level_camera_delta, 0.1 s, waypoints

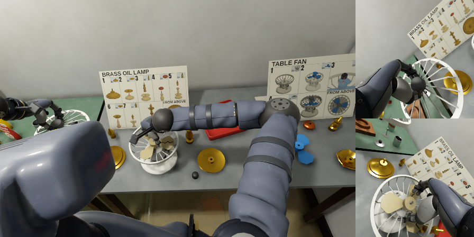R -155 655 460, 0 100 0, -61 0 79, 55, tips 15 12 124, 24 82 125, 6 82 125, -10 40 66, -22 39 59. L -492 532 464, 0 100 0, -8 0 -100, 32, tips 15 -21 124, 24 -68 125, 7 -68 125, -10 -43 56, -22 -42 51. Camera 820, -6 76 65, 100 8 0

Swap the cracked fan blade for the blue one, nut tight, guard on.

R500516500501500500477t500512500i500488500m500488500r500501499l500500500 L499499499500501500485t505465488i497520494m499516494r500500501l501501501
